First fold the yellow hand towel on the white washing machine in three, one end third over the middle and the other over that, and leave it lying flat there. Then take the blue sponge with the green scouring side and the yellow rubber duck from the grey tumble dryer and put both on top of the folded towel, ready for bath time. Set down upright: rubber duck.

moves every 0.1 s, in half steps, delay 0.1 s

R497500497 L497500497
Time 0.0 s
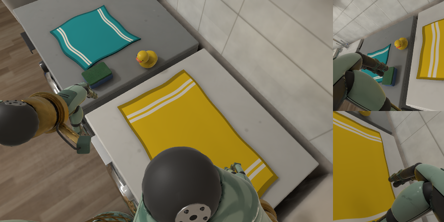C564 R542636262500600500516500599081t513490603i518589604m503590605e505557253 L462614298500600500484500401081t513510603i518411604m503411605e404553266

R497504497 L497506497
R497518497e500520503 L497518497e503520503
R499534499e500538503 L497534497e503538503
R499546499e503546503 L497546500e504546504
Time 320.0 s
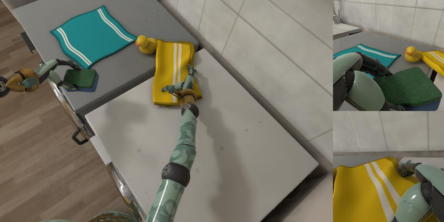C564 R517677368442553562570494571081t511469588i518610590m503610591e513647271 L439648344574567503500504400050t513494604i518432606m504431605e379610272

Rm498499502
R494504495t499499499
R498496493
R494484489m499499501
R492472485500502500500
R492462476500508500500t501499500m500499500
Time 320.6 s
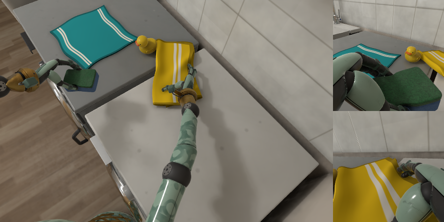C564 R517676368442553562570494571081t511469588i518610590m502610592e514645271 L439648345574567502500504400050t513494604i518432606m504431605e379610272

R493462466500516500500t502500501m501501499
R494476462500522500500
R496494463500526500500
R496502466500528500500
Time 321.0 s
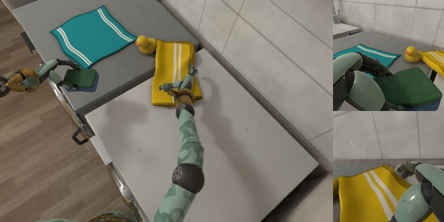C564 R516668362451553569579494560081t512469589i518610590m503610591e518627265 L439648344574567502500504400050t513494604i518432606m504431605e379610272

R496504472500524500500
R499502483
hold
hold
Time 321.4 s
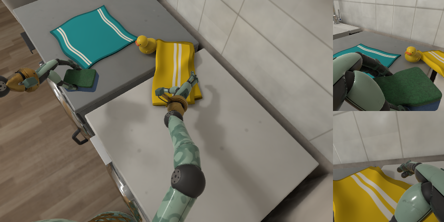C564 R516669358461553575587494549081t513469589i518610590m503610591e517624264 L439648345574567502500504400050t513494604i518432606m504431605e379610272

hold
R498500496
hold
R497514497500502500500
R496530499
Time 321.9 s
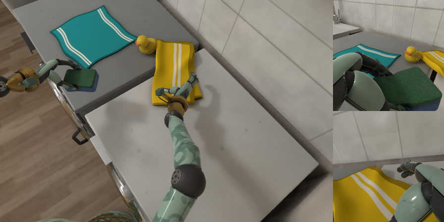C564 R516670358461553575587494549081t513469589i518610590m503610591e517624264 L439648345574567502500504400050t513494604i518432606m504431605e379610272

R494534500
R496530499500502500500
R497518497
hold
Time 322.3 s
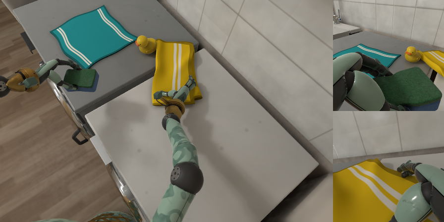C564 R515676359462553576588494548081t513469589i518610590m503611591e517629266 L439648345574567502500504400050t513494604i518432606m504431605e379610272

R498500496
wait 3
R498500496
R497500497m500500499
hold
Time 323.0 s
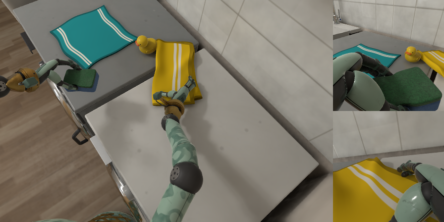C564 R515676359462553576588494548081t513469589i518610590m504611591e517629266 L439648345574567502500504400050t513494604i518432606m504431605e379610272

Rm500499500
R500500497
hold
R498502496
hold
R500502497m499499501
